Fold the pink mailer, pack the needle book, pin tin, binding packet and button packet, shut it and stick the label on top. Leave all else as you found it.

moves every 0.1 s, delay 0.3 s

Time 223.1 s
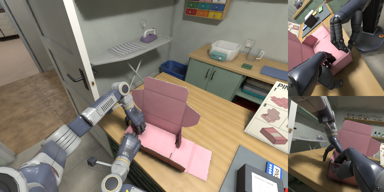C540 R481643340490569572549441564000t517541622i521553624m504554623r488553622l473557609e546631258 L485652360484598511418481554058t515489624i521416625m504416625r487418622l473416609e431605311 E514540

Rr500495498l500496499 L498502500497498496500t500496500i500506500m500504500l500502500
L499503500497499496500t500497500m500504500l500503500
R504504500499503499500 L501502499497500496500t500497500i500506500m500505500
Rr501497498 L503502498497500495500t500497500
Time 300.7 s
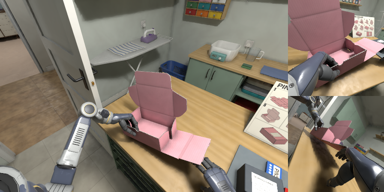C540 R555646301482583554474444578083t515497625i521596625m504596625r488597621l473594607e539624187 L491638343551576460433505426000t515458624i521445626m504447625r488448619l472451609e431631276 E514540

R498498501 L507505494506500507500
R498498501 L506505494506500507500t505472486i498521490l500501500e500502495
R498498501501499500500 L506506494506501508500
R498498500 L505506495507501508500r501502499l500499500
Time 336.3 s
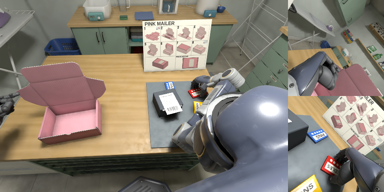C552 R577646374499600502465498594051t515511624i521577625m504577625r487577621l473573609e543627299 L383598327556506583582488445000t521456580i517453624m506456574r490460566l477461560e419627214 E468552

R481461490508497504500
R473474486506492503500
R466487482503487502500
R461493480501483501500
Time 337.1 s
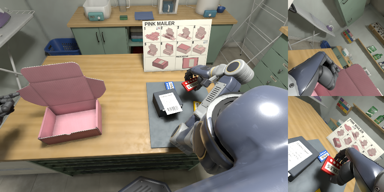C552 R556623364491599515447483583051t515511624i521577625m504577625r487577621l473573609e540629295 L383598327556506583582488445000t521456580i517453624m506456574r490460566l477461560e419627214 E468552

R459496479500482501500
R459497480500484500500
R458499480500486500500
R457500480499488500500
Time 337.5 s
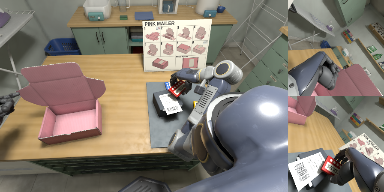C552 R538622355487598512426482565051t515511624i521577625m504577625r487577621l473573609e537631290 L383598327556506583582488445000t521456580i517453624m506456574r490460566l477461560e419627214 E468552

R457500479499489500500t499519498i499490499r501498500
R457500479500489500500
R457500479500489500500
R457500479499489500500
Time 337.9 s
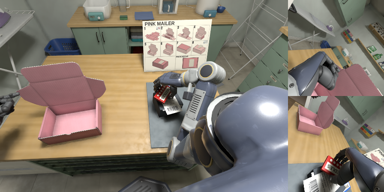C552 R518621346486599509414483549051t515511624i521577625m504577625r487577621l473573609e535632283 L383598327556506583582488445000t521456580i517453624m506456574r490460566l477461560e419627214 E468552

R457500480500489500500
R457501480500489500500
R457501479500489500500
R456500479500489501500
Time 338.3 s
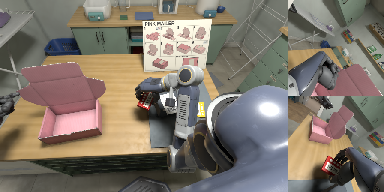C552 R499622337486599506407485533051t514511624i521577626m504577625r488578622l473573609e535633280 L383598328556506583582488445000t521456580i517453624m506456574r490460566l477461560e419627214 E468552

R456500480499489500500
R457500480499489500500
R457500481500489500500
R455500487500490499500
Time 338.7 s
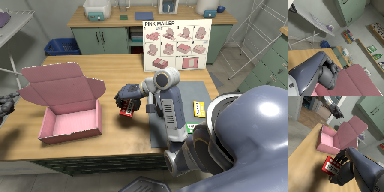C552 R479622328486599503403485517051t514511624i521577626m504577625r488578622l473573609e533633281 L383598328556506583582488445000t521456580i517453624m506456574r490460566l477461560e419627214 E468552

R453501493500491499500
R452502496501491499500
R452502498501491498500
R452501499500491498500
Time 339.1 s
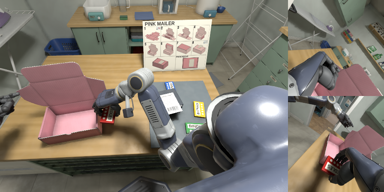C552 R458623322488599500401488501051t514511624i521577626m504577625r488578622l473573609e526630288 L383598328556506583582488445000t521456580i517453624m506456574r490460566l477461560e419627214 E468552

R452502499500491499500
R454506499501492498500t501519498r499498500
R456511499501494497500e472483508
R458519498501496497500
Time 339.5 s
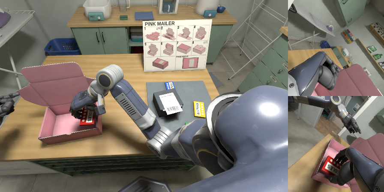C552 R437624321492600498401491486051t514511624i521577626m504577625r488578622l473573609e514624296 L383598327556506583582488445000t521456580i517453624m506456574r490460566l477461560e420627214 E468552

R462526498501497497500
R472532498
R483535499
R492531500501500501500
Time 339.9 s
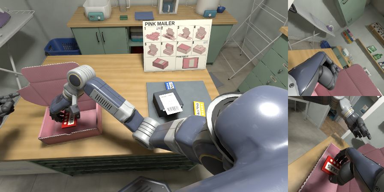C552 R417631320498600499403497477051t514511624i521577626m504577625r487578622l473573609e502616299 L383598327556506583582488445000t521456580i517453624m506456574r490460566l477461560e420627214 E468552

R498523501
R501512501
hold
hold
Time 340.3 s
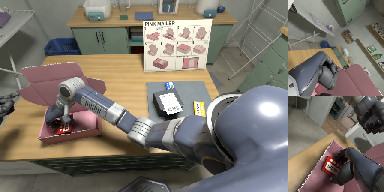C552 R409645319499600500403499476051t514511624i521577626m504577625r487578622l473573609e502617298 L383598327556506583582488445000t521456580i517453624m506456574r490460566l477461560e420627214 E468552

R501499500
R501500500
R502502500
R502504500
R502505500
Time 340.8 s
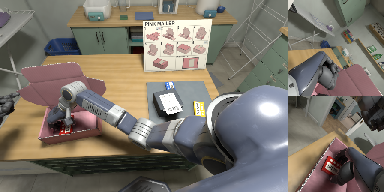C552 R409647319498600500403498476051t514511624i521577626m504577625r487578622l473573609e502617297 L383598327556506583582488445000t521456580i517453624m506456574r490460566l477461560e420627214 E468552

R501504499
R501504499
R502505499
R502505500
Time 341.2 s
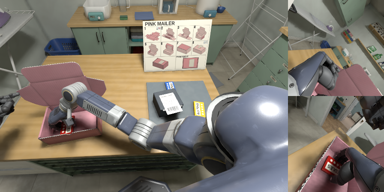C552 R409649319498600500403498477051t514511624i521577626m504577625r487578622l473573609e503618297 L383598327556506583582488445000t521456580i517453624m506456574r490460566l477461560e420627214 E468552

R501499500
hold
hold
hold
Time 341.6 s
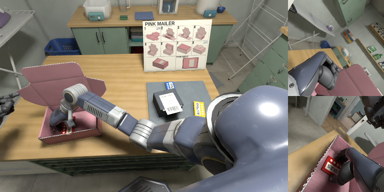C552 R409650320498600500403498477051t514511624i521577626m504577625r487578622l473573609e502618297 L383598327556506583582488445000t521456580i517453624m506456574r490460566l477461560e420627214 E468552

hold
hold
R503499500t500516498i500491499
Rt500507500i500496500m500498500r500499500
R502498500t500499500i500501500m500501500r500501500
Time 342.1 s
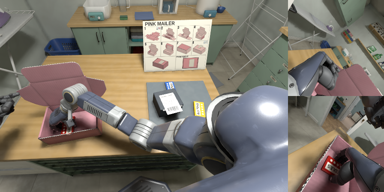C552 R409650319498600500403498476051t515511624i521577626m504577625r487578622l473573609e503618297 L383598327556506583582488445000t521456580i517453624m506456574r490460566l477461560e420627214 E468552

R501495500l500501500
R501488500t500499500i500502500m500502500r500502500l500503500
R503480500l500502500
R507468501t500496500i500505500m500505500r500506500l500506500
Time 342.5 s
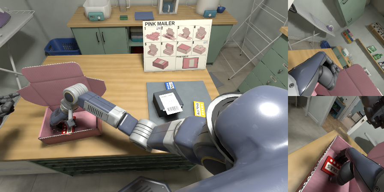C552 R410650320498600500403498476054t515509624i521578626m504578626r487578622l473573609e503618297 L383598327556506583582488445000t521456580i517453624m506456574r490460566l477461560e420627214 E468552

R512459501i500506500m500506500r500506500l500511500
R521461502499500501500i500507500m500507500r500507500l500514500
R532468503i500505500m500505500r500505500
R541478504499500502500i500504500m500504500r500504500l500503500
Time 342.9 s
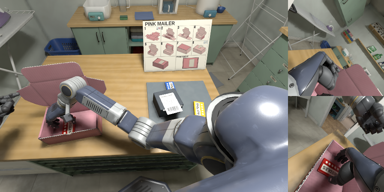C552 R413634320498600500403498476063t514506624i521584626m504584626r487584622l473583609e502616299 L383598327556506583582488445000t521456580i517453624m506456574r490460566l477461560e420627214 E468552

R547486505499500503500t501498500i500503500m500503500r501504500l500502499
R550491506498500503500
R550493507498500503500i500502500m500502500
R549497509499501503500t500499500
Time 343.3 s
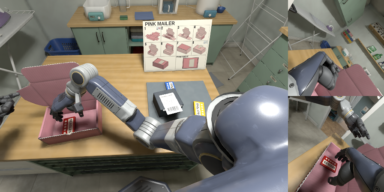C552 R428626322494600499403494477069t515505624i521588626m504589626r487589622l473590609e509621299 L383598327556506582582488445000t521456580i517453624m506456574r490460566l477461560e420627214 E468552

R549500510499502503500l499504499
R550501511499503502500
R549501512499503502500l499504499
R548501514499502502500
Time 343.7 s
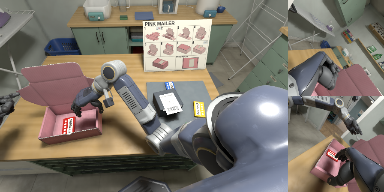C552 R450624326488599498403488479072t515503625i521590626m504590626r488591622l474589609e520627295 L383598327556506582582488445000t521456580i517453624m506456574r490460566l477461560e420627214 E468552

R546501518499502501500
R543501523500502500500
R540502528500502499500
R538502530
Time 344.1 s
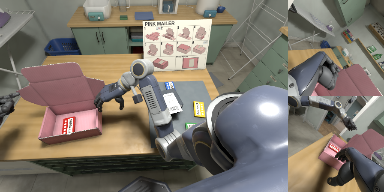C552 R470624332485599497403485483072t515503624i521590626m504590626r488591622l473593608e528629292 L383598327556506582582488445000t521456580i517453624m506456574r490460566l477461560e419627214 E468552

R538502531500501499500
R538502531500501499500e517493521
R539502531500502499500e527492523
R539502531500502498500e528491521
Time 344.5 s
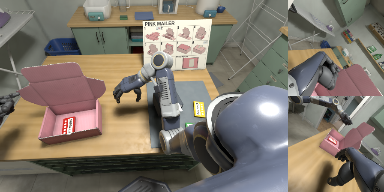C552 R487625345485599498402485485072t515503624i521590626m504590626r488591622l473593608e530628298 L383598327556506583582488445000t521456580i517453624m506456574r490460566l477461560e420627214 E468552

R538502530e525489520
R538502530501502499500e523488518
R537502530e522486518
R537503529500501499500e526484517
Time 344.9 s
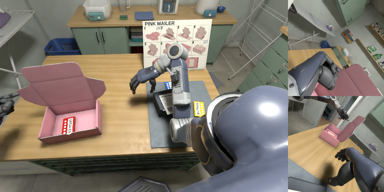C552 R507626361487599498402487488072t515503624i521590626m504590626r488591622l473593608e542623307 L383598327556506583582488445000t521456580i517453624m506456574r490460566l477461560e419627214 E468552

R538505527500502498500e532483515
R540509523501502496500e536483510
R540513520501502494500e534483506
R537517517501502494500e524486505
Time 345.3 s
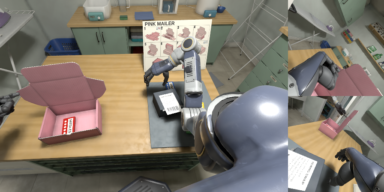C552 R521628373489599498401489490072t515503624i521590626m504590626r488591622l473593608e554617314 L383598327556506583582488445000t521456580i517453624m506456574r490460566l477461560e419627213 E468552

R531520515501501495500
R521520511501501495500
R511517506501501496500
R505510502501500498500
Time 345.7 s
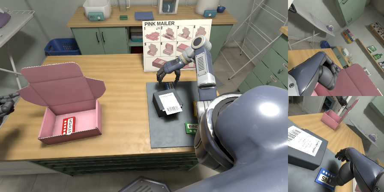C552 R538636381497600499400497492072t515503624i521590626m504590626r488591622l473593608e565611317 L383598327556506583582488445000t521456580i517453624m506456574r490460566l477461560e419627214 E468552

hold
hold
hold
hold
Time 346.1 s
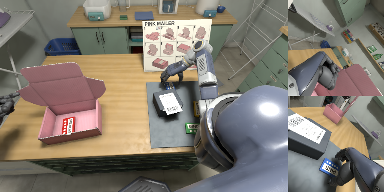C552 R541641383500600499400500492072t515503624i521590626m504590626r488591622l473593608e565610317 L383598327556506583582488445000t521456580i517453624m506456574r490460566l477461560e419627213 E468552

hold
R500505497t500502500i500502500
R500512495500500501500t500507500i500499500m500498500l500499500
R500514494500500502500t500502500i500501500m501500500
R501513494500500502500t500506500i500497500m500498500
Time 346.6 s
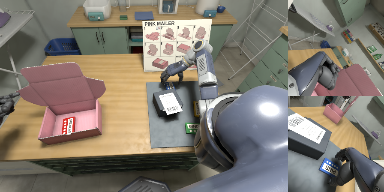C552 R541642383500600499400500492072t515503624i521591626m504590626r488591622l473593608e565611316 L383598327556506583582488445000t521456580i517453624m506456574r490460566l477461560e419627213 E468552

R501508496t500497500i500499500m500500499
hold
Rm500501500
Rt500498500
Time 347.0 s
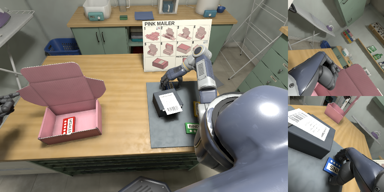C552 R541648381498600499400498492066t515508625i521589626m504589625r488591622l473592608e565613314 L383598327556506583582488445000t521456580i517453624m506456574r490460566l477461560e419627214 E468552

hold
R500500498
R500502498
R500503499
R500503499
R500503499
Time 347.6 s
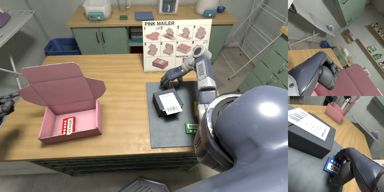C552 R541648381498600499400498492070t515504625i521589626m504590625r488591622l473592608e565613314 L383598327556506583582488445000t521456580i517453624m506456574r490460566l477461560e419627214 E468552

R500499499
hold
hold
hold
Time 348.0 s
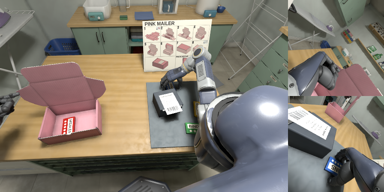C552 R541649381498600499400498492070t515504625i521589626m504590625r488591622l473592608e565613314 L383598327556506583582488445000t521456580i517453624m506456574r490460566l477461560e419627214 E468552

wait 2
Ri500502500m500499500l500497501
Rt500504500i500493500m500495500r500492500l500491501
Ri500491500r500490500
R500500499t500504500i500491499m500495500r500496500
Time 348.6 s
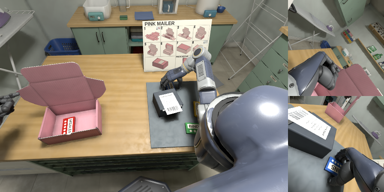C552 R541649381498600499400498492071t515504625i521590626m504590625r488591622l473591608e565613314 L383598327556506583582488445000t521456580i517453624m506456574r490460566l477461560e419627214 E468552

Rt500504500i500498499m500495500r500496500
Rt500504500i500499500m500495500
Rt500504500
Rt500505500
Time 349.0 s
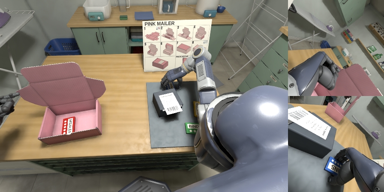C552 R541649381498600499400498492060t515507625i521581625m504584625r488583622l473583609e565613314 L383598327556506583582488445000t521456580i517453624m506456574r490460566l477461560e419627214 E468552

Rt500502500i500499500
Rt500508500i500496500m500498500
Rt500514499i500492499m500495499r500496500l500497500
Rt500515499i500492499r500493500l500493500
Rt501517498i500491499m500494499r500492500l500492500
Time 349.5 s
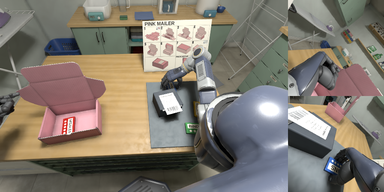C552 R541649381498600499400498492052t515512625i521579626m504580625r488581622l473583609e565613314 L383598327556506583582488445000t521456580i517453624m506456574r490460566l477461560e419627214 E468552

Rr500498499
Rt501518497i500490498m500494499r500497499l500496500
Rt501519497
Rt501518497r500498500
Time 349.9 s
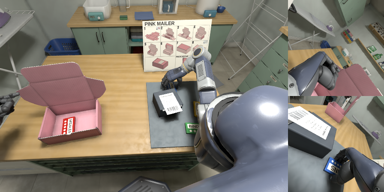C552 R541649381498600499400498492048t515514625i521576625m504577625r488577622l473574609e565613314 L383598327556506583582488445000t521456580i517453624m506456574r490460566l477461560e419627214 E468552

Ri500491499
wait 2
R500494499
R499484501
R497472502500500502500
R494462502500500504500
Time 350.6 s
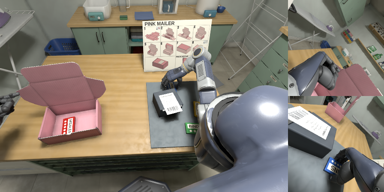C552 R541648381498600499400498492047t516514624i521576625m504577625r488577622l473573609e565613314 L383598327556506583582488445000t521456580i517453624m506456574r490460566l477461560e419627214 E468552

R489458500500500505500
R484459497500500506500t499518497
R475469492500500505500e503496502
R465481485500499504500e507501495
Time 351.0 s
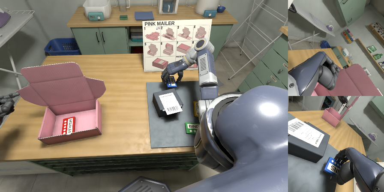C552 R538633382493600499401493492047t516514624i521576625m504577625r488577622l473573609e565610318 L383598327556506583582488445000t521456580i517453624m506456574r490460566l477461560e419627213 E468552

R459489480500499503500e498508493
R457492478500499503500e489512493
R458495475500498503500
R461497470
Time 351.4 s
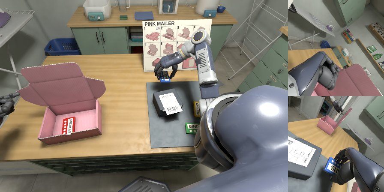C552 R521623376487599499401487491047t515514624i521576625m504577625r488578622l473573609e565611316 L383598327556506583582488445000t521456580i517453624m506456574r490460566l477461560e419627214 E468552

R464498467500499501500
R465499466500498500500
R465501465
R466501465500499501500
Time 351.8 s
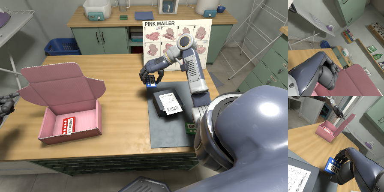C552 R506622364485599499402485489047t515514624i521576625m504577625r488578622l473573609e559617311 L383598327556506583582488445000t521456580i517453624m506456574r490460566l477461560e419627213 E468552

R466500464499498501500
R465499464e490508490
R466499464500499500500e491507491
R466499464500498500500
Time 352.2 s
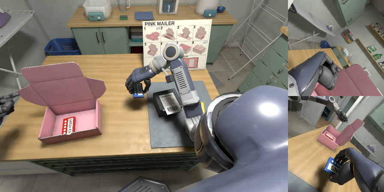C552 R490623349485599498402485487047t515514624i521576625m504577625r488578622l473573609e553623305 L383598327556506583582488445000t521456580i517453624m506456574r490460566l477461560e419627214 E468552

R465499465
R465500467500498500500
R462500474
R458500483501499499500
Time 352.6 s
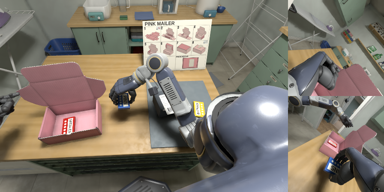C552 R474622334485599498402485485047t515514624i521576625m504577625r488578622l473573609e548626302 L383598327556506583582488445000t521456580i517453624m506456574r490460566l477461560e419627214 E468552

R455501489501498499500
R452501492500498499500
R452500493500498498500
R452500493501498498500
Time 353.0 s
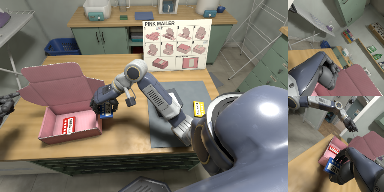C552 R456623325487599498403487482047t515514624i521576625m504577625r488578622l473573609e541624307 L383598327556506583582488445000t521456580i517453624m506456574r490460566l477461560e419627214 E468552

R452503494501499498500
R453507495501499498500
R456513496502499497500
R458519498502499497500
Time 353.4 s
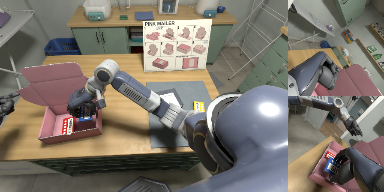C552 R434624322492600498403491479047t515514624i521576625m504577625r488578622l473573609e527616316 L383598327556506583582488445000t521456580i517453624m506456574r490460566l477461560e420627214 E468552

R465527499501499498500
R474533499
R485532499501500500500
R494526500
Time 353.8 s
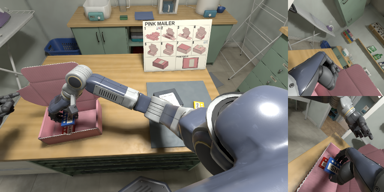C552 R416633320497600499403497477047t515515624i521576625m504577625r488578622l473573609e513610317 L383598327556506583583488445000t521456580i517453624m506456574r490460566l477461560e420627214 E468552

R499516501
R501506501
hold
Rt498518497m501494499
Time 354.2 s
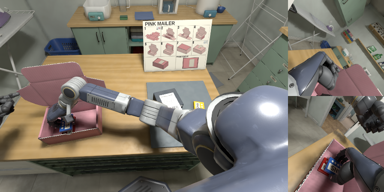C552 R411644320498600500403498477047t515514624i521576625m504577625r488578622l473573609e511611315 L383598327556506583582488445000t521456580i517453624m506456574r490460566l477461560e420627214 E468552

hold
hold
R502499500
R503499500
